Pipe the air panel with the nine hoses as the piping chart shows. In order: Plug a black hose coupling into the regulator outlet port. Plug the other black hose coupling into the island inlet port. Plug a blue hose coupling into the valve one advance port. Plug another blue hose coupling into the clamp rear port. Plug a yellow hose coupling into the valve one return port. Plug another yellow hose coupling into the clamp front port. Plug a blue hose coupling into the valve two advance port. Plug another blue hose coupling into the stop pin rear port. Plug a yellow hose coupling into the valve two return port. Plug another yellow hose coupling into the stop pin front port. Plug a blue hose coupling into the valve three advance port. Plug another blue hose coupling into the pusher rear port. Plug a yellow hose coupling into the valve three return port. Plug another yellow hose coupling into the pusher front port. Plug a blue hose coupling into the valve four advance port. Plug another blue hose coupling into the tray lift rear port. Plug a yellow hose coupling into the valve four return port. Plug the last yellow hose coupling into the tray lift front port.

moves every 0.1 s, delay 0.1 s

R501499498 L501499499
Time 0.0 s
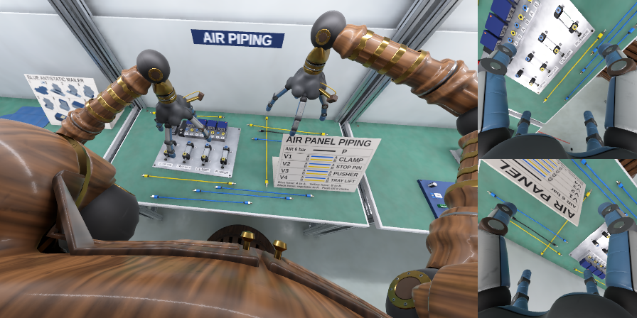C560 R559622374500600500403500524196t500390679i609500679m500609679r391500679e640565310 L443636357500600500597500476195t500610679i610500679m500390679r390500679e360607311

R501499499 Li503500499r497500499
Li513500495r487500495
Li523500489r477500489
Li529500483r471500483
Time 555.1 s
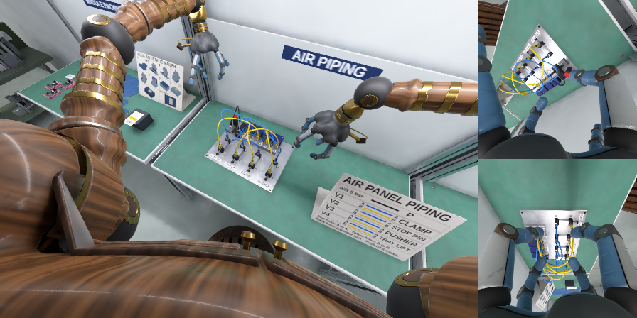C560 R575641349479597512405483473080t500450679i549500679m500550679r451500679e662537273 L466626441514595472414526545069t500545677i646500657m500456678r356500659e417554363

hold
hold
hold
hold
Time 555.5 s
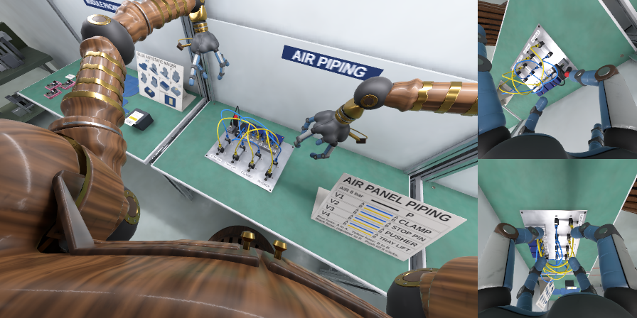C560 R575641349479597512405483473080t500450679i549500679m500550679r451500679e662537273 L466626441514595472414526545069t500545677i646500657m500456678r356500659e417554363

done
